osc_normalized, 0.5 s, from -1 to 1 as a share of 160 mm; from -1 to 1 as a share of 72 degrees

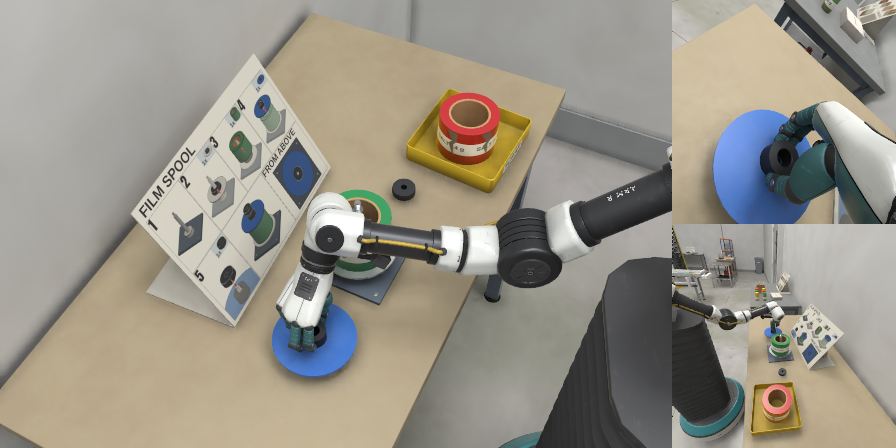R 594 -80 54, 0 0 -100, 33 94 0, 35, tips 15 21 124, 24 70 125, 5 72 125, -10 40 61, -21 40 55. Base. Camera 424 576 1251, 11 -60 -80, -99 -14 -3

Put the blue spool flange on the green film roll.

[-0.095, -0.295, 0.564, -0.001, 0.004, -0.115, 0.59, 0.012, 0.062, -0.049, -0.003, -0.032, -0.019, 0.000, -0.033, -0.024, 0.001, 0.006, -0.018, -0.007, 0.008, -0.016, 0.000, 0.000, 0.000]
